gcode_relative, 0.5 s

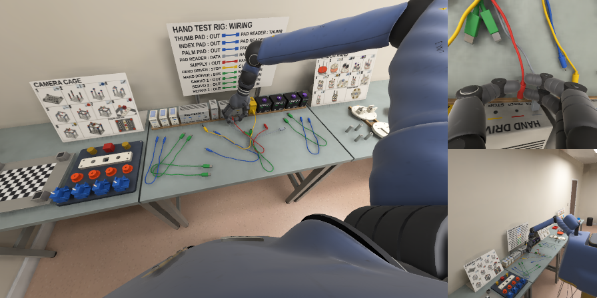R 761 -205 35, 0 24 -97, -10 97 24, 5, tips 0 -15 158, 15 12 160, -15 13 160. Base. Head -12 52. Camera 130 -21 618, 60 -12 -79, -21 -98 0

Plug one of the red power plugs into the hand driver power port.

G91 G1 X14.7 Y-0.5 Z-1.1 A0.0 B0.0 C0.0 S0.0
